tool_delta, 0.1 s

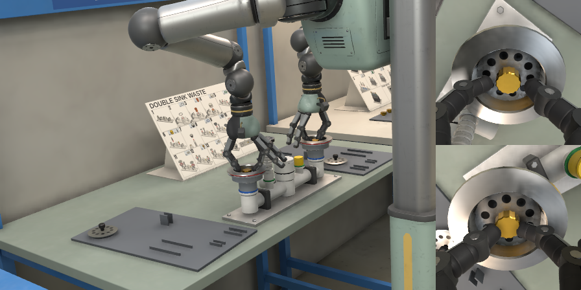R 262 496 1900, 0 100 1, -93 0 -38, 13, tips 0 -16 143, 23 77 145, 0 15 146, -23 78 145. L 36 491 1632, 0 100 0, -99 0 17, 30, tips 0 25 145, 23 -99 133, 0 -23 147, -23 -102 129. Base. Camera 641, -2 25 97, 100 9 0

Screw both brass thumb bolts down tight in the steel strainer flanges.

R503500503500501499487t500522489i500500500m500464478r500500500 L500500500500500500501t500500500i500497498m500500499r500500500 B500500500
